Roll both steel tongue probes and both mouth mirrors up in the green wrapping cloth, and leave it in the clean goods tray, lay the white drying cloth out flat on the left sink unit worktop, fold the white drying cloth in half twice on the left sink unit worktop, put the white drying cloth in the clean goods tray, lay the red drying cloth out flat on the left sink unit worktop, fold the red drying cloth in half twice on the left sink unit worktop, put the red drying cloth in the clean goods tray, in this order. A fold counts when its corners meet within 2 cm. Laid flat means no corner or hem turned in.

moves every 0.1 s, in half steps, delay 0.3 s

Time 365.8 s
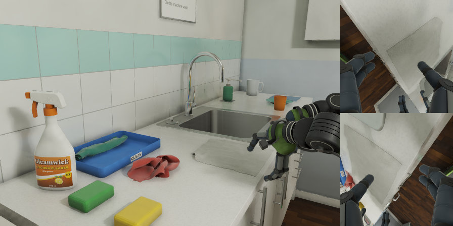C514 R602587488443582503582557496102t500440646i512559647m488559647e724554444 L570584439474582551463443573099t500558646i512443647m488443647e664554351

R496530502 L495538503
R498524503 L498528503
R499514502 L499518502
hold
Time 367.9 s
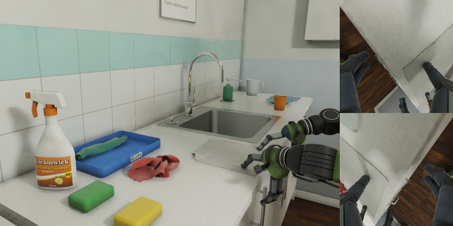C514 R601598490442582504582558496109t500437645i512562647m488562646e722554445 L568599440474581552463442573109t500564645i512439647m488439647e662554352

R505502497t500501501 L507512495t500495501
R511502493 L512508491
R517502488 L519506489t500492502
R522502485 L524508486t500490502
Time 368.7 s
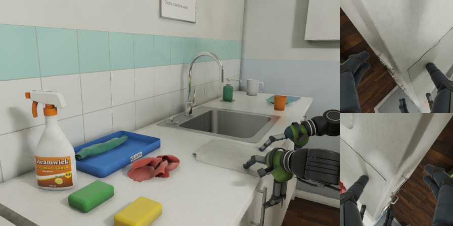C514 R604599488442582504581558496111t500434645i512562647m488562646e725554444 L571600438473581553463441572112t500568644i512439647m488439647e665554350

R526504483t500505501 L530510481t500486503
R526504483t500506501 L528510481t500485503
R522504485 L525510484t500485504
R520504488 L521510486t500484504
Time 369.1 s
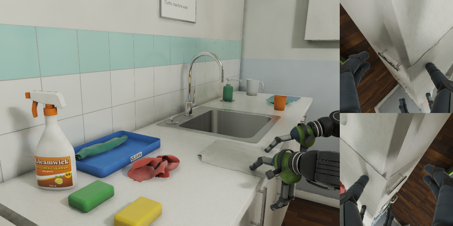C514 R608599485442581504581558496110t500435645i512562647m488562646e730553441 L576600435473580553463441572111t500567644i512439647m488439647e669553347

R512504491t500506501 Lt500484504
L511512493t500484503
R502504497t500506501 Lt500483503
Rt500506501
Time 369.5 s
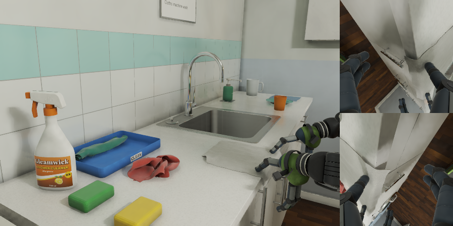C514 R611599483442581504581558496109t500436645i512562647m488562646e733552440 L579599433473580553463440571110t500566645i512439647m488439647e672552346

Lt500483503
Lt500483503
Lt500482503
Rt500506502
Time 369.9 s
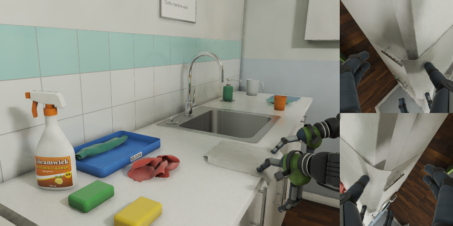C514 R611599483442581504581558496109t500436645i512562647m488562646e733552440 L579599433472580553463440571109t500565645i512439647m488439647e673552345

hold
Lt500482503
R500502500 L502512497
R500500500t500505501i500499500m500499500 L502510497t500484503
R497494500t500504501i500498501m500497501 L501504498t500492501i500501500m500501500
R492490501497502498500t500507501i500495501m500495501 L502498501495498496500i500504500m500504500
R480488502494508498500t500501500i500499500m500499500 L494496511495492493500t500498500i500501500m500501500
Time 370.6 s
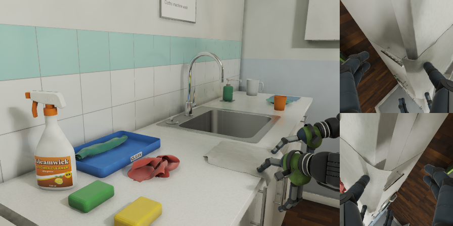C514 R612598483442581504581558496108t500437646i512562647m488562646e733552440 L579599433473580553464440571108t500564646i512439647m488439647e673552345

R466490504491516498500t500509501i500493501m500493501 L485494526497486490500t500489502i500507501m500507501
R454492507491522498500t500501499i500498499m500498499 L477494538499480489500t500500501i500503500m500503500
R445492508490524500500t500502499i500496499m500497499 L474494546500476487500t500501500i500504500m500504500
R447492509490520500500t500502499i500498499m500497499 L471494546500478490500i500502499m500502499
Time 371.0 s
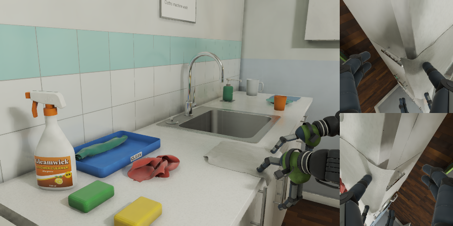C514 R609597483443582504582557491100t500441646i512559647m488559647e732552441 L578598434473582551460442571103t500561646i512441647m488441647e671552345

R452490513492516501500t500504500i500496500m500495500 L468492541501482493500i500504499m500504499
R460490515t500505500i500495500m500494500 L468490531t500501500
R468490518t500505500i500494500m500494500 L473490522i500505500m500505500
R480488512t500504500i500495500m500495500 L481486511i500505500m500505500
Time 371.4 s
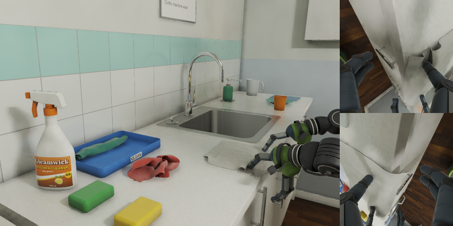C514 R601596485444583506580556479092t500445646i512554647m488554646e726554446 L574598442472583548448445565099t500562646i512446647m488446647e664554348

R496484505t500505500i500494500m500494500 L494484501i500506500m500506500
R510480497t500505500i500495500m500495500 L506480492t500499500i500501500m500501500
R518478494t500505500i500494500m500494500 L514478488t500490501i500506500m500506500
R520478491t500511500i500489500m500495500 L517478488t500497500m500504500
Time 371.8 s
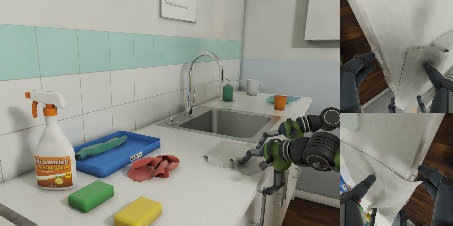C514 R596594487444583506580556476080t500451646i512548647m488547646e722555447 L570596444472583547446445564094t500563646i512452646m488452646e661554350

R520480491t500511500i500494500m500494500 L517478488t500490499i500512500m500512500
R519480492t500512500i500488500m500488500 L516480487t500491499i500512500m500512500
R519480492t500505500i500489500m500488500 L514480486t500490499i500512500m500512500
R518480494t500505500i500488500m500488500 L513480487t500488500i500512500m500512500
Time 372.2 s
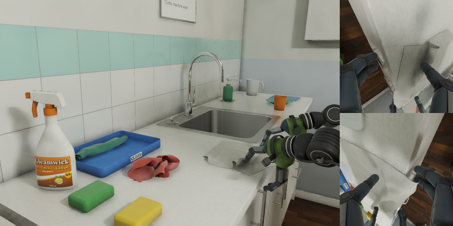C514 R599591486444582506580556476063t500460646i512539647m488541646e725554446 L572592443471583547446445564082t500557646i512458646m488457646e663554348

R516484492t500505500i500495500m500495500 L511484489t500487500i500505500m500505500
Rt500505500i500496500m500495500 L509488492t500487500i500505500m500505500
R507494498t500503500i500499500m500499500 L507494495t500488500i500503500m500503500
Rt500505498i500494499m500495499 Lt500488500
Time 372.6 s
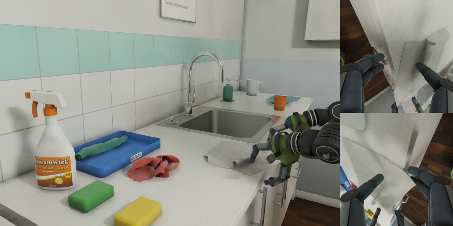C514 R602588485444583506580556476044t500468646i512528647m488529647e727554445 L574589441471583547446445564055t500543645i512471647m488471647e665553347

Rt500501500i500499500m500499500 Lt500494499i500506499m500506499
Rt500505499i500496499m500496499 Lt500497500i500501500m500501500
Rt500499500i500501500m500501500 Lt500496499i500503499m500504499
Rt500497500i500504500m500504500 Lt500493499i500504499m500504499
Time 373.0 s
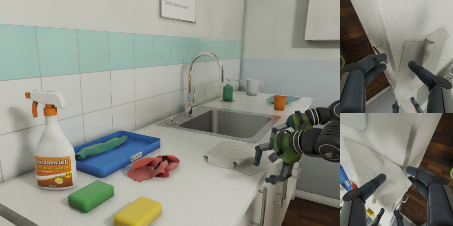C514 R602587485444583506580556476036t500472645i512525646m488526646e728554445 L575589440472583547446445564038t500530645i512474646m488474646e665553346

R500500497m500504501 L500500500t500496500i500501500m500501500
R500502497t500495501i500507501m500506501 L499502502t500503501i500495501m500495501
R497504498t500493500i500509500m500508500 L498506503502500501500t500516501i500482501m500482501
R496506499502502501500t500495500i500506500m500505500 L495508503t500506501i500493501m500493501
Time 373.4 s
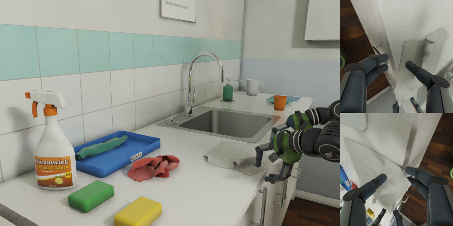C514 R602587485444583506580556476040t500471645i512527646m488528646e728554445 L575589440472583547446445564029t500524644i512478646m488478646e665553346

R496506499t500489500i500511500m500511500 L493508505504498501500t500510500i500489500m500489500
R497508498t500496500i500504500m500504500 L493508505t500503500i500497500m500497500
R495510496t500489500i500511500m500511500 L495512503t500512500i500488500m500488500
R497514495t500496500i500504500m500504500 L495516503502500501500t500518500i500482500m500482500
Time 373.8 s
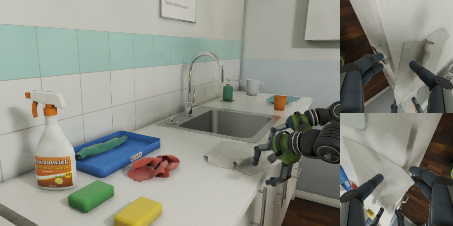C514 R602588485444582507579556476054t500464645i512535647m488535647e728554445 L574590441471583548446444563050t500534646i512467647m488467647e665553347

R498516496t500489500i500511500m500511500 L495522503t500518500i500482500m500481500
R498516496t500496500i500504500m500504500 L495526503
R500514497t500489500i500511500m500511500 L496524502
R500510497t500489500i500512500m500512500 L499520502
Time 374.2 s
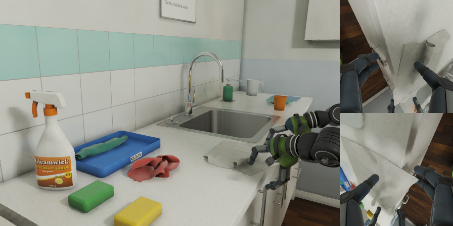C514 R601591484444582507579556476071t500455645i512543647m488543647e727554446 L572593442471582549446444563083t500551646i512451647m488451647e664554348

L499512502
R501502498 Li500499500
hold
L501498498
